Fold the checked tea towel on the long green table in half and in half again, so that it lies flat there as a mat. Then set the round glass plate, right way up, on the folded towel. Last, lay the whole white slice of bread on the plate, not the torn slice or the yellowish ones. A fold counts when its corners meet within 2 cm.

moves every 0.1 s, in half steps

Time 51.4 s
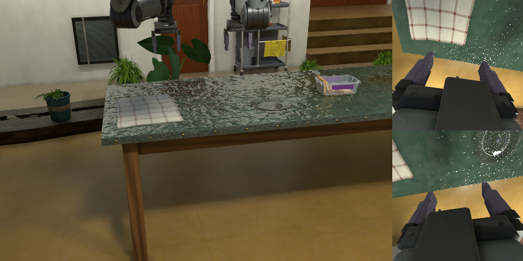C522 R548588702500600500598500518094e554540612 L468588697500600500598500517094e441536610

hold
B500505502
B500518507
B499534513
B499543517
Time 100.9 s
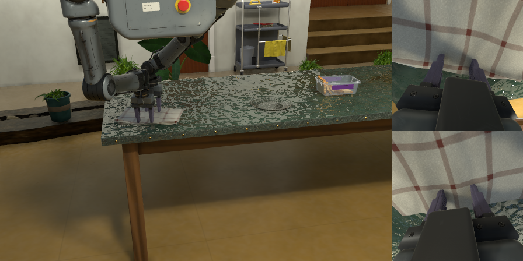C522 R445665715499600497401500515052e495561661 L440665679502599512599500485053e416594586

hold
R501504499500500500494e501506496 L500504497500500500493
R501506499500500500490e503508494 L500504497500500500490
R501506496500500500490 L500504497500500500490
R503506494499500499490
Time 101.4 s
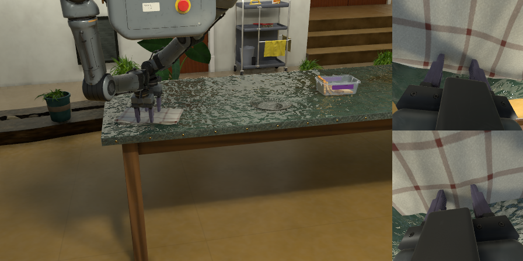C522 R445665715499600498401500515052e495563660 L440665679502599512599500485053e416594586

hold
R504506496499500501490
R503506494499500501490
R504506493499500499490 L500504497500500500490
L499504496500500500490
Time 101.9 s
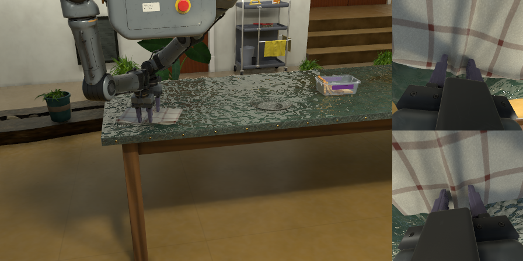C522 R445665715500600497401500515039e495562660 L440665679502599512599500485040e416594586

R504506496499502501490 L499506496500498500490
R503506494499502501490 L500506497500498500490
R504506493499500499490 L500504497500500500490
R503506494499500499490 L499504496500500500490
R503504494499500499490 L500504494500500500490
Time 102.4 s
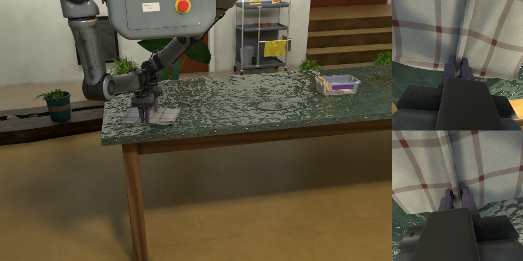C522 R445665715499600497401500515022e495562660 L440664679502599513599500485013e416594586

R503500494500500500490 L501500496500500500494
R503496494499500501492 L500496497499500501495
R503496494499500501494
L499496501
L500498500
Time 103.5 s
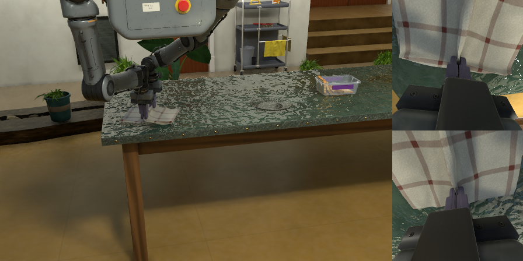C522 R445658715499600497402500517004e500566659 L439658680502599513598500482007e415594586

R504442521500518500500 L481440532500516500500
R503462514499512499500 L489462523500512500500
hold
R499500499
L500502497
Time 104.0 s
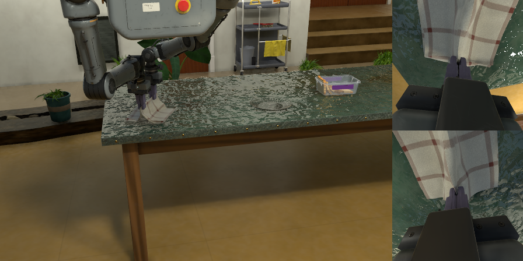C522 R446650718500600496403501526004e501566660 L437650684504599513597500474007e416594589

hold
hold
hold
hold
R500480511500508500500 L490482516500508500500
R501460524501518501500 L479462532499518501500
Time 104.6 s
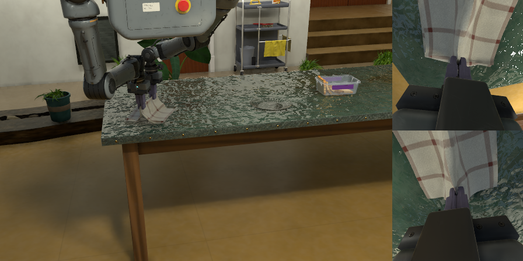C522 R446649719499600496404501528004e501566660 L436649685504599512596500472007e416594590

R501448535501528501500 L472448548499526501500
R503448540500532500500 L467446555500532500500
R500450540500534500500 L463450559500534500500
R500452542500536500500e490478513 L462454564500536500500
R501460541500536500500e489476514 L463460565500536500500
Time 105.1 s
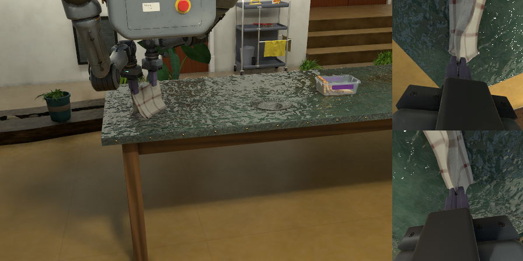C522 R446635729498600497417500555004e499562663 L427635700507599510583500445007e418589605

R500468537500536500500e489472517 L466466565500536500500
R498478530500532500500e490474516 L472474556500530500500
R498482524500524500500e491478514 L477482542500522500500
R499490513501512499500e494488508 L487492521500512500500
R500498503e499498501 L497498506
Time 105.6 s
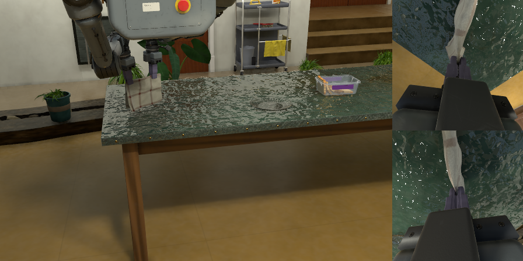C522 R446629737497600498433500574004e497555667 L420629714510599508567499426007e417582619

Re499500499 L501500499
hold
hold
hold
hold
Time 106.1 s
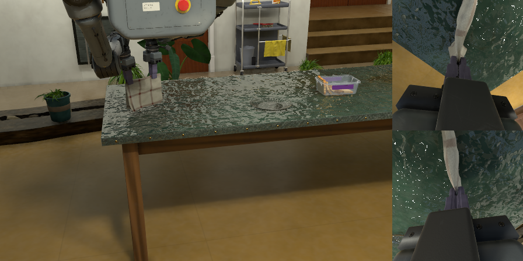C522 R446629737497600498433500574004e497555667 L420629713510599508567500426007e417582619

hold
hold
hold
hold
hold
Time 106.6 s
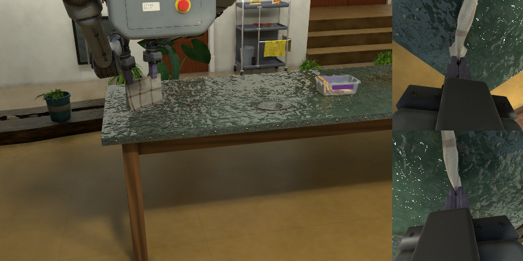C522 R446629737497600498433500574004e497555667 L420629713510599508567500426007e417582619

hold
hold
hold
hold
hold
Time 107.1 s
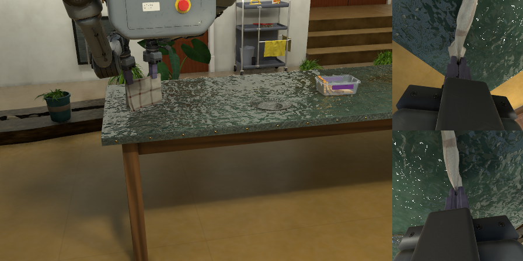C522 R446629737498600498433500574004e497555667 L420629713510599508567500426007e417582619

hold
hold
hold
hold
hold
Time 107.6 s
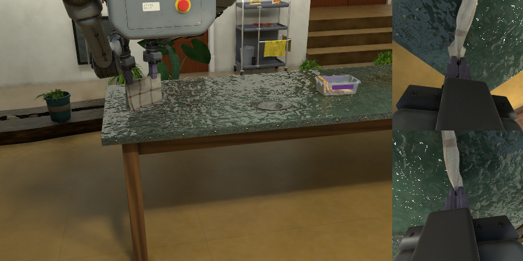C522 R446629737498600498433500574004e497555667 L420629713510599508567500426007e417582619

hold
R511514489506500506500 L510514487507502507500
R524528476513500513500 L523526475514502514500
R537544458517502517500 L533540459520500517500
R537546458521502521500 L536542459524500521500
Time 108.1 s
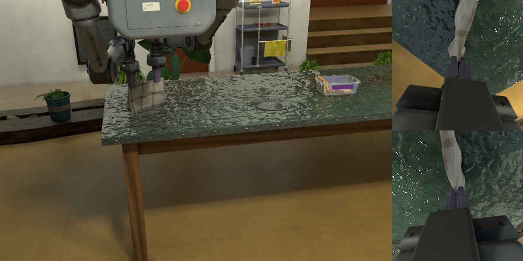C522 R450634732490599507434488574004e505571657 L424634709501598518566513426006e413587610

R535544462525500523500 L534542463525500523490
R534542463527500524500 L535542465527500521500
R534542463527500524500 L535542465527502521500
R533542462525500526500 L535542462525502523500
R531540463525498526500 L534542463524500521500e443472537
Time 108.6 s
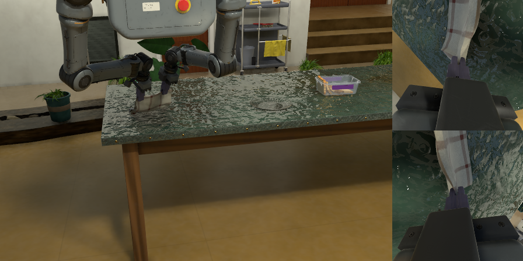C522 R460646722468590530440456567004e529589634 L434645699480589542560545433003e390587604

R533538465525500523500 L534542463524500521500e470470552
R533538465525500523500e568516427 L534540461524502521500
R533538465525500523500e557508427 L530540462523502523500
R531536466521500518500 L527538465520500520500
R531534466518500516500 L531536466515500516500
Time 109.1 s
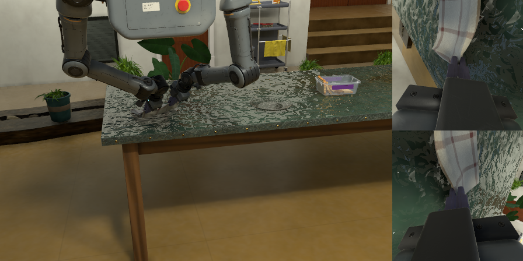C522 R468656712452573548451432554004e546593615 L442656689464572560548569446003e391579620

R528530472516500513500 L528532469513500513500
R524526473510500510518 L524526473511500511519
R513516484506500506500 L513514484
L504504496501500501500
hold
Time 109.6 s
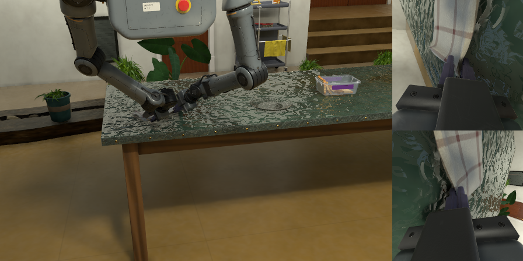C522 R473661706446564554457424548004e551592608 L447661683459563565543577453022e401579623

hold
R501502499500500500500
R503500497 L501502499
R513488487 L511490486
R521470476 L523474475
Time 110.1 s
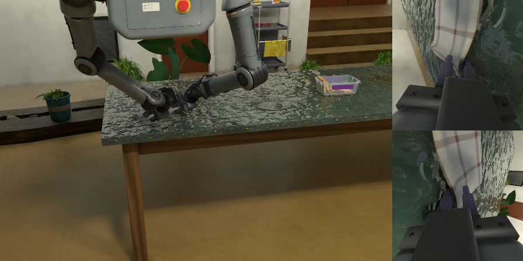C522 R474660706446564554457423548022e553592607 L448660682459563565543577452022e401578624

R518448479494500494500 L521450479494500494500
R509430492487500490500 L509430492487500490500
R494412506484500487500e506498514 L494414506484500487500
R491408508483500486500e489504528 L491408508483500486500
R493422507484500487500 L494422506484500487500
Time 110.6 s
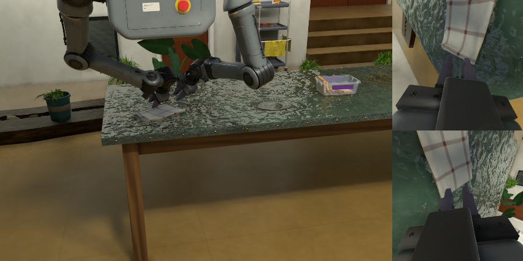C522 R476641703453574547450433556022e556591607 L450641680466574558550567444022e389574626

R499442507489500489500 L496442504490500490500
R500468506493500493500 L499468504494500494500
hold
R499500499 L500500500
hold
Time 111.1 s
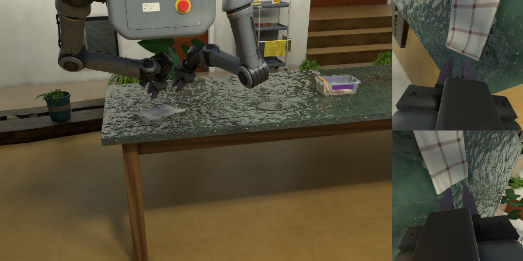C522 R476633704457579543447439559022e553592612 L450633680469579553553561440022e385575623

R503500500500500500514 L497500500
R523500497503508500500 L487498499
R550502493507516501500 L475494494
R578506488510524501500e555484437 L459494490
R596506486513530501500e560476424 L449492489
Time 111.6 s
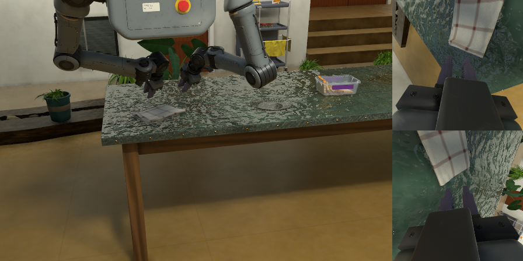C522 R486633703462577551454436562029e561590604 L444632679469579554553561441022e380573622

R603506485514534503500e557470421 L446490488
R606506485516534501500e548468424 L445490490
R609506485514534500500e537468427 L445490490
R609506482514536500500e526470429 L443490488
R608506483516536501500e514474432 L443490488
